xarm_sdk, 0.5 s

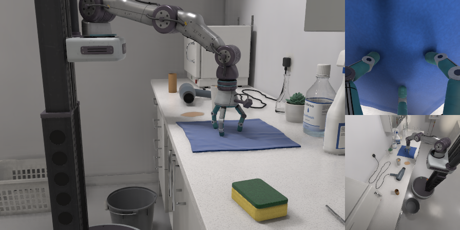R 461 -287 874, 0 0 -100, -100 1 0, 74, tips 0 -44 123, 38 22 123, -38 22 123. Camera 178 -1282 1178, 11 96 -24, 99 -11 -1
arm.set_servo_cartesian([460.6, -286.9, 874.2, -180.0, 0.0, -90.4])
arm.set_gripper_position(531)
arm.move_thumb(0.0, -44.1, 123.2)
arm.move_index(37.7, 21.8, 122.8)
arm.move_middle(-38.3, 22.1, 123.0)

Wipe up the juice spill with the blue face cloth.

arm.set_servo_cartesian([460.3, -286.8, 873.5, -180.0, 0.0, -90.4])
arm.set_gripper_position(420)
arm.move_thumb(0.0, -35.3, 123.2)
arm.move_index(31.0, 17.2, 123.5)
arm.move_middle(-31.1, 18.3, 122.9)
